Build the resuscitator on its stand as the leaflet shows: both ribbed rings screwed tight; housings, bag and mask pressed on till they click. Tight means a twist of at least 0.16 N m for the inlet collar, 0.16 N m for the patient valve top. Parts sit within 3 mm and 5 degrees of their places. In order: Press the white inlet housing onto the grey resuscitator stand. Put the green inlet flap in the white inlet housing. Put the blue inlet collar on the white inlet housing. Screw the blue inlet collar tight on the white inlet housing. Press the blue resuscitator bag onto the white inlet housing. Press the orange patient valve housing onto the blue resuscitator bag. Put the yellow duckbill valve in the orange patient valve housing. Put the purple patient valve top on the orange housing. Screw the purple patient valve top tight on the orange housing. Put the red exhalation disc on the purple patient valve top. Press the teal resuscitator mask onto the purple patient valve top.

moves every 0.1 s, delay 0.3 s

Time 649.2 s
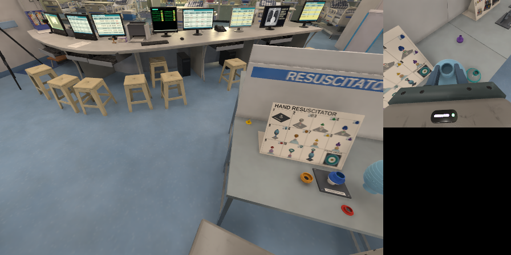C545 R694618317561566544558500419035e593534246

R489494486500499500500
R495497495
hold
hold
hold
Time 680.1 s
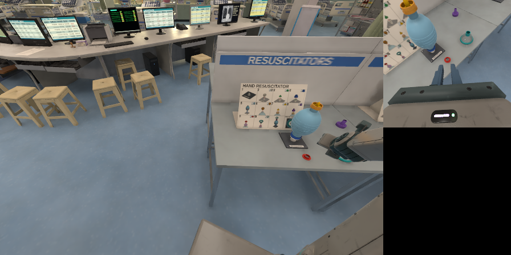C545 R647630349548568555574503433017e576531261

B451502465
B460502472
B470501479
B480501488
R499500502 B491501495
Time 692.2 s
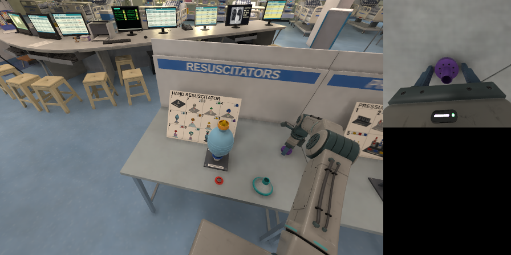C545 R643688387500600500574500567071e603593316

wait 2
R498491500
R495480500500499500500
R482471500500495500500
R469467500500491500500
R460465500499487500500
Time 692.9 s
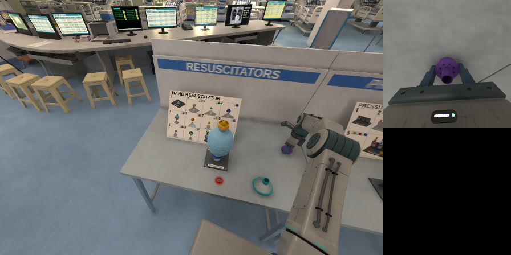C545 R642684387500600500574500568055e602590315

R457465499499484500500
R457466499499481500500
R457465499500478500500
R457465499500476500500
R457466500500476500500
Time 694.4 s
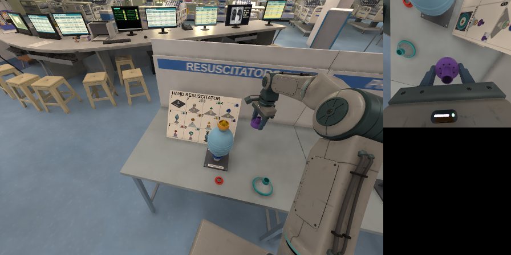C545 R578631386500600500470500595055e576549300

R458466499500476500500
R458468496500476500500
R459475488500477500500
R461483480500478500500
R465491472500481501500
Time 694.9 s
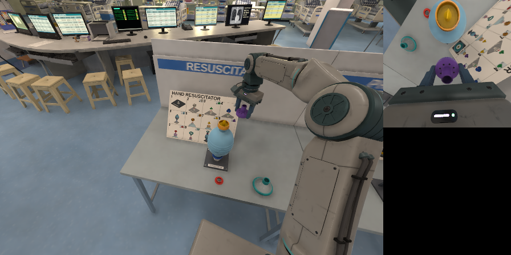C545 R556613385500600500432500573055e568545298

R469496469500485501500
R478500475499490500500
R486500484499494500500
R494500493500497500500
R499500498500499500500
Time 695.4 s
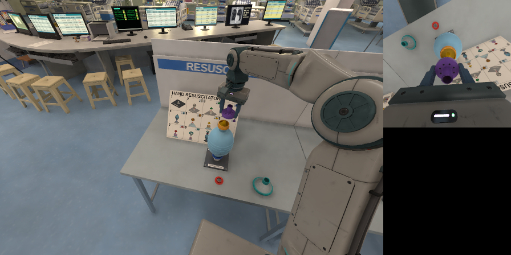C545 R538608373500600500413500549055e563537289

hold
hold
hold
hold
hold
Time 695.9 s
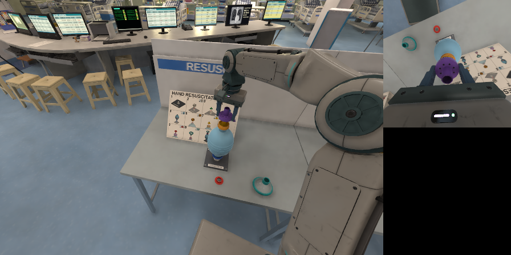C545 R537608371500600500412500547055e563537287

R500505501
R500510501
R501516502
R501519503
R500518502
R500513501
R500508500
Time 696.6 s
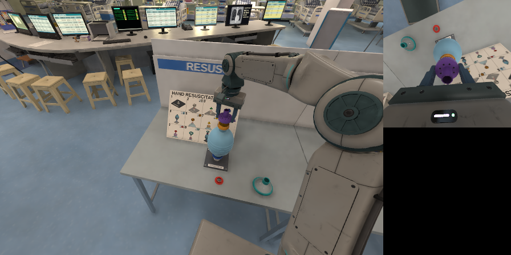C545 R537613372500600500412500547055e563538289

R500505500500500500514
R500503500500500500513
hold
hold
hold
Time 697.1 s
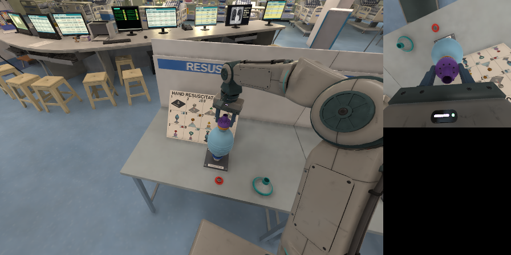C545 R537619372500600499412500547068e564539290

hold
hold
hold
R500500499
hold
R501500499
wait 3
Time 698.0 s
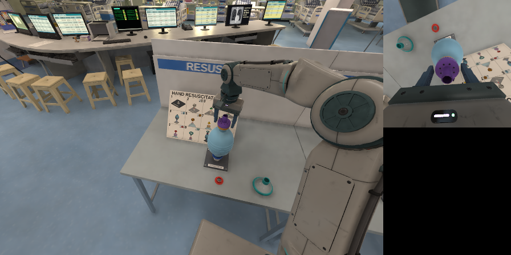C545 R537619372500600500412500547068e564538290

hold
R500500499500500500476
hold
hold
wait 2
R500503500
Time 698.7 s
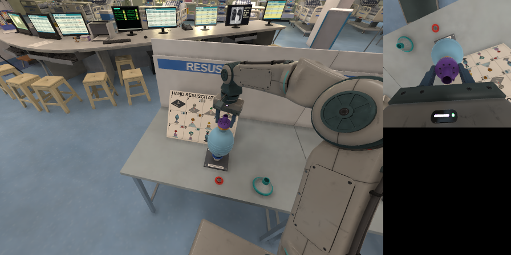C545 R537619372500600500412500547055e564538290

R500506500500501500500
R500507500500508500500
R501509500500517500500
R501509500500533500500
R501509500500547500500
R500509500500555500500
R501509500500556500500
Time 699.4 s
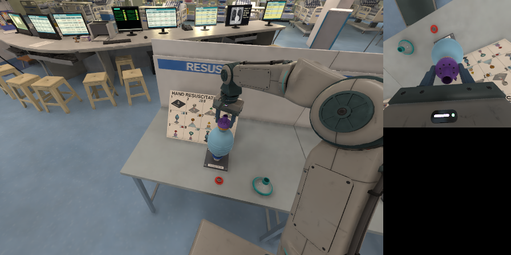C545 R537619372500600500421500561055e562538290

R501509500500556500500
R501509500500556500500
R501509500500557500500
R501509500500557500500
R501509500500556499500
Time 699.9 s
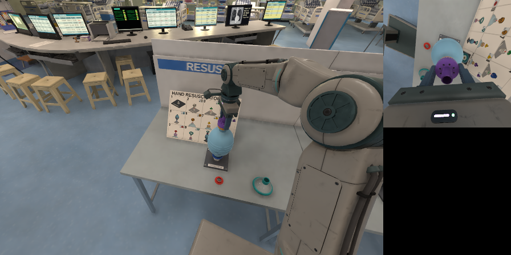C545 R537619372500600500515500599055e557537289

R501509500500554499500
R501509500500546499500
R501508500500534499500
R501504500500519499500
R501501500500507499515
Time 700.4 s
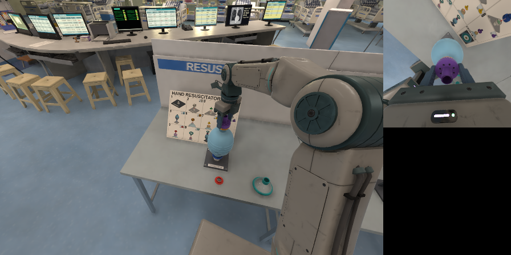C545 R537619372500600500586500551055e552536288

R501500500500502499513
hold
R500499499500500500500
hold
hold
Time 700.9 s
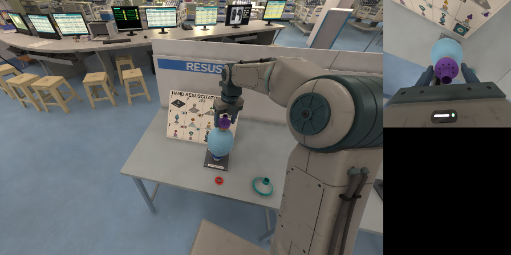C545 R537619372500600500596500529068e551536287

hold
hold
R500500500500492500500
R500500500500482500500
R500500500500468500500
R500500500500457500500
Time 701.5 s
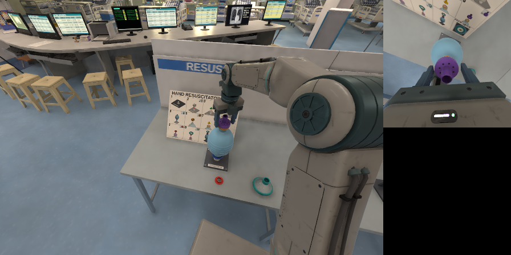C545 R537619371500600500595500530068e551536287

R501500500500451500500
R500500500500449500500
R500500500500448500500
R500500500500449500500
R501500500500449500500
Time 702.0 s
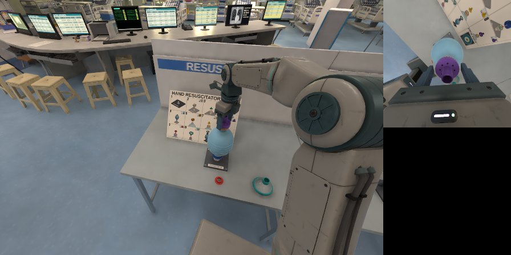C545 R537619371500600499554500584068e555536288

R500500500500449500500
R500500500500449500500
R500500500500449500500
R500500500500449500500
R500500500500448500500
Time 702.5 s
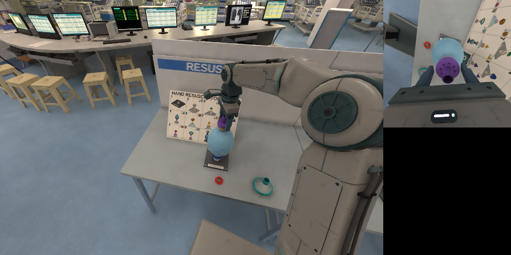C545 R537619371500600499465501594068e560537289

R500500500500448500500
R500500500500450500500
R500500500500458500500
R500500500500468500500
R501500500500482500500
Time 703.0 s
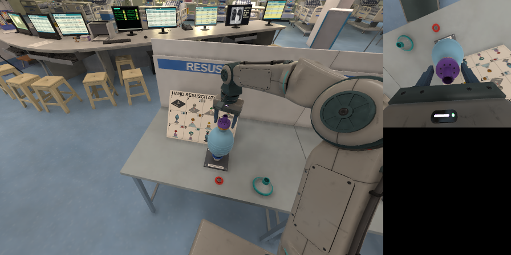C545 R537619371500600500402500519068e565539290

hold
R500500500
hold
hold
hold
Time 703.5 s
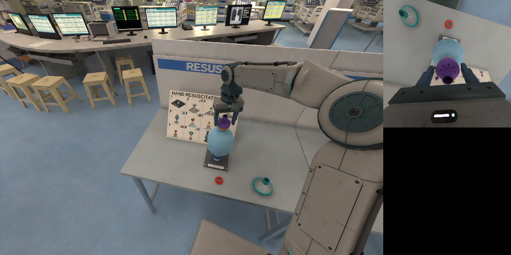C545 R537619371500600500401500489068e567540291

hold
R499500501
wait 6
R501500500500500500476
hold
hold
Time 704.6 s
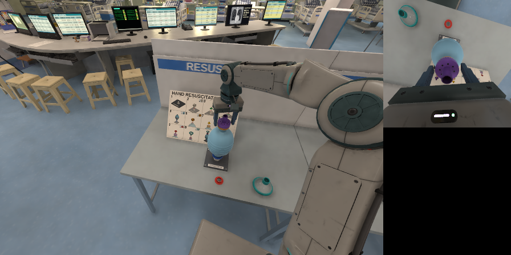C545 R537619372500600500401500489068e567540291

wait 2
R500503499
R500506499500501500500
R500508500500508500500
R501509500499517500500
R501509500499533500500
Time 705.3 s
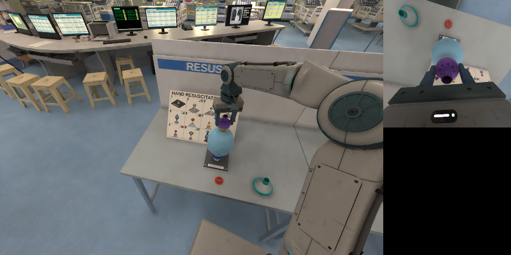C545 R537619372500600500401500490056e567540291

R500509500500547500500
R500509500500555500500
R500509500500556500500
R501509500500556500500
R500509500500556500500
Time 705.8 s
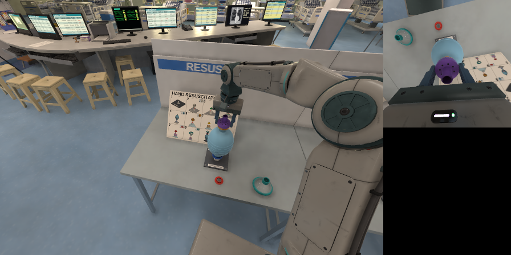C545 R537619372500600500414500551056e563538291

R500509500500556501500
R500509500500556501500
R500509500500556500500
R500509501500556500500
R501509501500556500500
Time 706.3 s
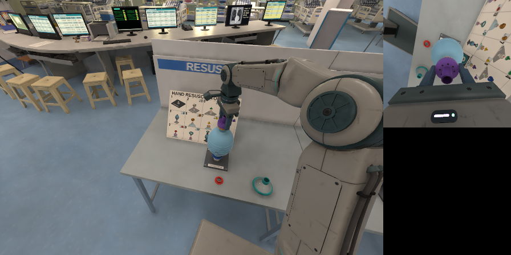C545 R537619372500600500506500600056e557537289

R501509500500557500500
R500509500500557500500
R500509500500556500500
R500509500500556500500
R501509500500556500500
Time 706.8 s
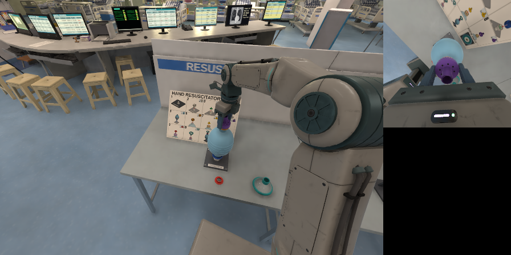C545 R537620372500600500582500557056e552536288

R501509500499556500500
R500509500499556500500
R500509500499556500500
R500509500499556500500
R500510500499556500500
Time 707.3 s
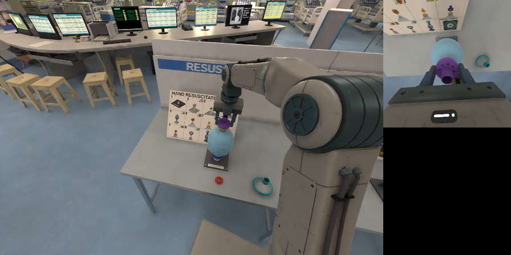C545 R537620372500600500592500461056e547536288

R500510500499556500500
R500510500499556500500
R500510500499556500500
R500510500499556500500
R500510500499556500500
